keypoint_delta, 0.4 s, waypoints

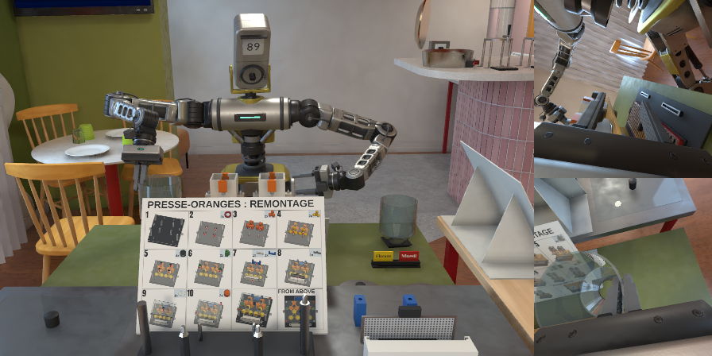R -381 464 1344, -5 84 -54, -100 -4 5, 5. L 98 578 1668, -95 15 27, 19 98 11, 55. Base. Camera 762, -1 31 95, 100 2 0

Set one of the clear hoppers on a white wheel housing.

R543427565496500500506501499 L515496463563532574540528596 B500500500
